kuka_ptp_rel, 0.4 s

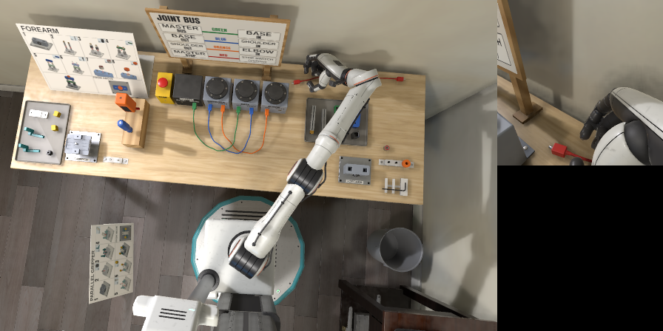R joints 31 64 34 20 93 -72, 787 -207 828, -15 51 -85, 97 26 -1, 17, tips 24 39 154, 24 94 156, 9 62 106, -14 57 94, -30 55 85. Torso joints 357. Base. Camera 218 8 2205, 14 1 -99, 5 -100 0

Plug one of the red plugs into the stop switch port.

PTP_REL {A1 -0.19, A2 0.14, A3 -0.07, A4 0.02, A5 -0.19, A6 -0.18}
